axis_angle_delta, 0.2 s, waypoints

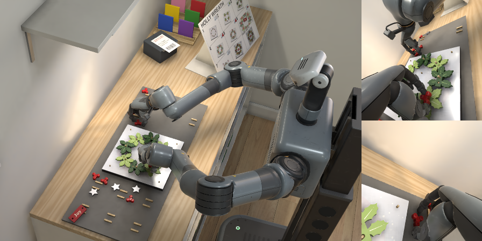R 648 -122 26, 0 0 -100, 91 -41 0, 16, tips 17 24 123, 26 69 124, 6 44 75, -13 40 67. L 527 103 55, 0 0 -100, -61 79 0, 7, tips 16 -30 123, 25 -62 124, 6 -45 64, -14 -43 57. Base. Camera 241 1154 1486, 12 -67 -73, -96 -26 7

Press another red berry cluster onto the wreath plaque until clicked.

right position: 0.0 0.0 0.0; gripper: 1.1; thumb: 0.0 0.4 0.0; index: 0.0 -0.3 0.0; middle: 0.0 0.0 0.0; ring: 0.0 0.0 0.0
left position: 0.0 -0.1 -0.3; gripper: 0.0; thumb: 0.2 -1.2 -0.3; index: -0.1 1.1 -0.4; middle: 0.0 0.0 0.0; ring: 0.0 0.0 0.0
base: 0.0 0.0 0.0
